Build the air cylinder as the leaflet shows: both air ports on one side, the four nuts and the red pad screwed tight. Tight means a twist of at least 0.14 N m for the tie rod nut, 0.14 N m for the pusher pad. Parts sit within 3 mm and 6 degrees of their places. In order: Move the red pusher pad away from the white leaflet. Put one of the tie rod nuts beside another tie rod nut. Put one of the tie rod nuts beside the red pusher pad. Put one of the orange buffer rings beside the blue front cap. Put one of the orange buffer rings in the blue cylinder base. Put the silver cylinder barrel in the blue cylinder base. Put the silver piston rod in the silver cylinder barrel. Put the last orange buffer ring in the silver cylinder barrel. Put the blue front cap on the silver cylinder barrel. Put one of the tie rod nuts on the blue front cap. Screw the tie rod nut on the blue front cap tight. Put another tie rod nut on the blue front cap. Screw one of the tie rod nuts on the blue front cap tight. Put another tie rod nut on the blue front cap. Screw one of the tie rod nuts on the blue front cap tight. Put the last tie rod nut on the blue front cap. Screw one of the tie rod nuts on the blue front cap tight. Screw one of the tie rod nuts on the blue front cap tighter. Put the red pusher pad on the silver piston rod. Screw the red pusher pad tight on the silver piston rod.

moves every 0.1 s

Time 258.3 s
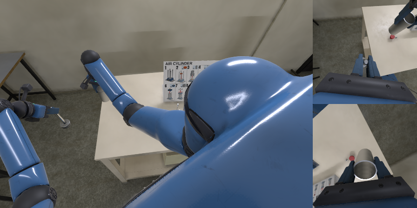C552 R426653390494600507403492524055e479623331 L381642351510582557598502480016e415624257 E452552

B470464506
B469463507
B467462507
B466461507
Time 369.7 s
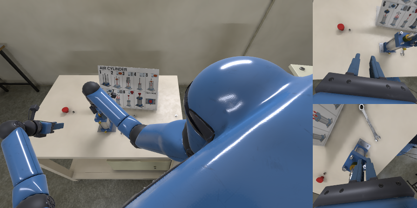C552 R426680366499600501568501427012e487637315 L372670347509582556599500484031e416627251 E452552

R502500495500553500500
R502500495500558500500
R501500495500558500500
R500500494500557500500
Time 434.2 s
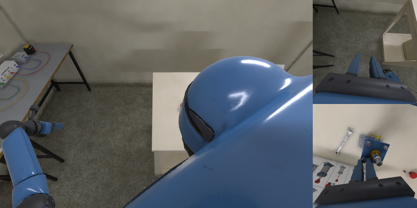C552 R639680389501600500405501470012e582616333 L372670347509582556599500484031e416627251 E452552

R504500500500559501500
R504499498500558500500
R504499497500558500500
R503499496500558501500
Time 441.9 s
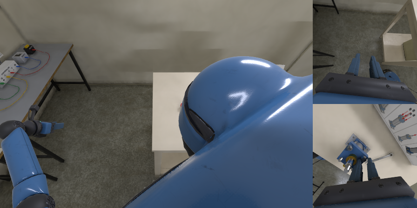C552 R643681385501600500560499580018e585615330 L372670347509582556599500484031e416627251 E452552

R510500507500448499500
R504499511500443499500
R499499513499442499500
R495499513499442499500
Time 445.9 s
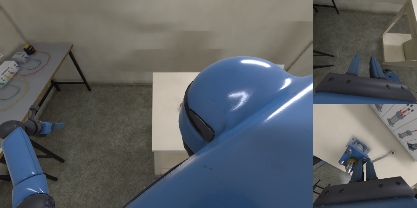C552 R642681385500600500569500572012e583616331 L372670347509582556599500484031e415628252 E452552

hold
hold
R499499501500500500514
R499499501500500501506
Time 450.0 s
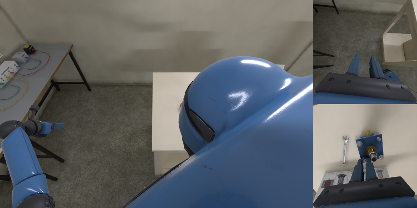C552 R640681389501600500401501514012e583614333 L372670347509582556599500484031e415627251 E452552

R503500497500558500500
R503500496500559501500
R502499496500559501500
R501499495500559500500
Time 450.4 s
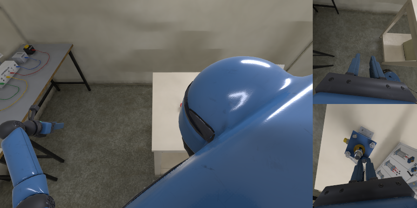C552 R642681388500600500450500586012e584612333 L372670347509582556599500484031e415627251 E452552

R500499495500558500500
R499499495500558500500
R498500495500558500500
R497500495500558500500
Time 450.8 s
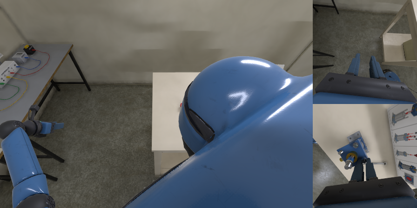C552 R642681386500600500525500597012e584615332 L372670347509582556599500484031e415628251 E452552

R496500496500554501500
R497500498500533501500
R498500500500511500500
R498500501500502500500
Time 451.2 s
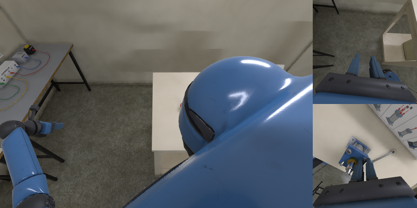C552 R642681385500600500570500571012e583616331 L372670347509582556599500484031e415627252 E452552

hold
hold
R498500501500499500514
R498500501500499500507
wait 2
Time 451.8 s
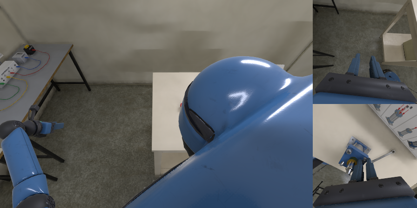C552 R641681385500600500571500571019e583617331 L372670347509582556599500484031e415628252 E452552

hold
hold
R500497499501498500500
R506498497501488499500
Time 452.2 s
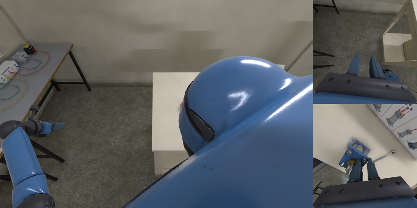C552 R641681385500600500570500572018e583617331 L372670347509582556599500484031e416627251 E452552

R513498495502474498500
R513498500501459498500
R510499507499447498500
R505500512499443498500
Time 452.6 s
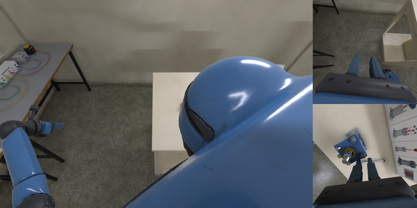C552 R646681386502600502517498598019e586613332 L372670347509582556599500484031e416628252 E452552

R500500514499442499500
R495500514498442499500
R493499512499442498500
R491499509499442498500
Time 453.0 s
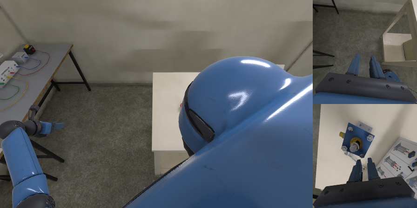C552 R645681392503600502434500575019e587606336 L372670347509582556599500484031e416627251 E452552

R489499506499442498500
R488499504498442499500
R488500501498442499500
R489500497499442499500
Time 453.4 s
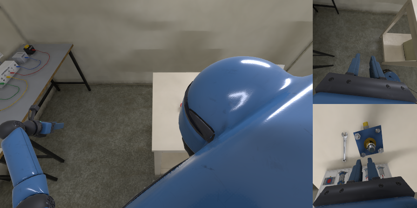C552 R640680394503600502400503495019e583611336 L372670347509582556599500484031e416627251 E452552

R490501493498444499500
R496500489498455500500
R502500487498468502500
R504500491498482502500
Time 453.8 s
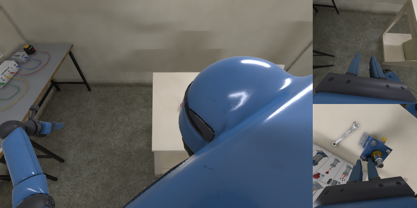C552 R638681390501600501426501432019e581617333 L372670347509582556599500484031e416627251 E452552

R502500496
hold
hold
R500499500500500500481
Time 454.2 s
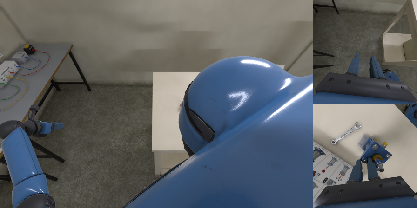C552 R638681389500600500430500429019e581616332 L372670347509582556599500484031e416627251 E452552

hold
hold
hold
hold
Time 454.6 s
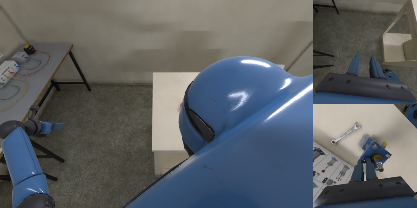C552 R638681389500600500430500429012e582616333 L372670347509582556599500484031e416627252 E452552

hold
R501500500500504500500
R502500501500525500500
R503500502500547500500
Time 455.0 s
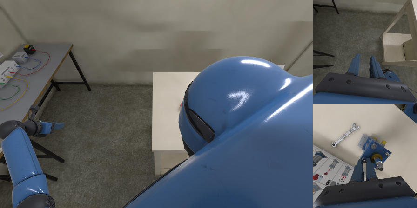C552 R639681389500600500419500441012e582615333 L372670347509582556599500484031e416627251 E452552

R504500501500556500500
R504500500500558500500
R504500499500559500500
R504500498500558500500
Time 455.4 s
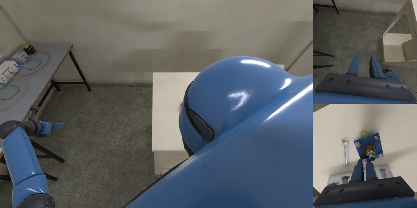C552 R640681389500600500403500526012e583613334 L372670347509582556599500484031e415627251 E452552

R503500497500558500500
R503500497500558500500
R502500496500558500500
R501500496500558500500
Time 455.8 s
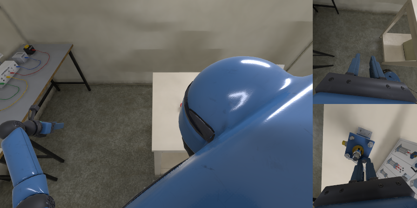C552 R642681388500600500460500592012e584613333 L372670347509582556599500484031e416627252 E452552

R500500495500558500500
R499500495500558500500
R498500496500558500500
R497500496500554500500
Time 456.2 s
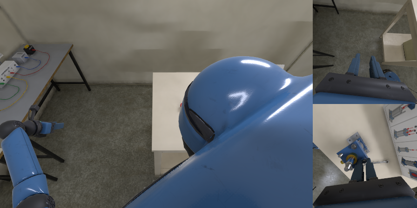C552 R642681386500600500536500593012e583615332 L372670347509582556599500484031e415627251 E452552

R498500498500533500500
R499500500500511500500
hold
hold
